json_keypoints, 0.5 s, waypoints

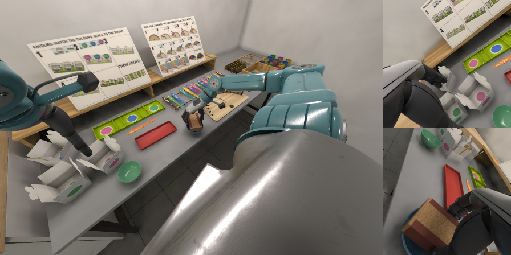R 389 -444 862, 0 1 -100, 66 75 1, 56, tips 14 10 124, 21 81 125, 4 81 125. L 437 -38 1119, 0 0 -100, -100 0 0, 96, tips 15 12 123, 21 -106 124, 4 -106 125. Base. Head -53 49. Camera 116 -62 1357, 39 -52 -76, -80 -60 0
{"right": {"points": [389.0, -444.8, 982.4, 364.1, -472.8, 862.2, 414.3, -415.7, 862.6], "thumb": [14.2, 9.8, 124.3], "index": [21.0, 80.6, 125.5], "middle": [3.9, 81.1, 125.3]}, "left": {"points": [436.9, -37.9, 1238.7, 378.8, -38.0, 1118.7, 494.8, -37.9, 1118.7], "thumb": [15.2, 12.0, 123.1], "index": [21.2, -105.7, 124.2], "middle": [4.1, -106.2, 125.3]}, "base": [0.0, 0.0, 0.000], "head": [-0.925, 0.860]}

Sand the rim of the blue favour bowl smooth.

{"right": {"points": [381.0, -442.6, 981.6, 360.6, -465.1, 861.5, 401.3, -418.8, 861.8], "thumb": [16.4, 38.8, 119.3], "index": [20.1, 63.0, 122.3], "middle": [4.1, 70.4, 123.3]}, "left": {"points": [435.6, -38.2, 1239.4, 377.7, -38.2, 1119.4, 493.7, -38.1, 1119.5]}}
